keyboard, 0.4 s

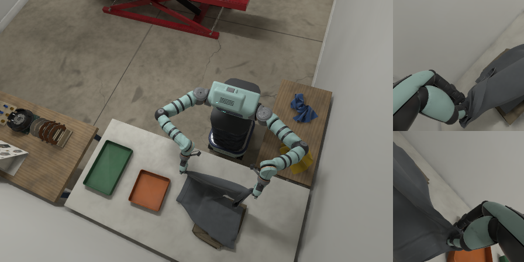R -217 1404 267, -6 99 -16, -37 -17 -91, 0, tips 13 32 105, 18 43 105, 3 41 105. L 190 1304 114, -7 99 -16, 37 17 91, 0, tips 15 -29 105, 18 -42 106, 3 -38 105. Base. Camera 1580, -9 93 36, 99 10 0

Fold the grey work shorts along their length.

R> a3 f1 s5 L> a2 f3 s5
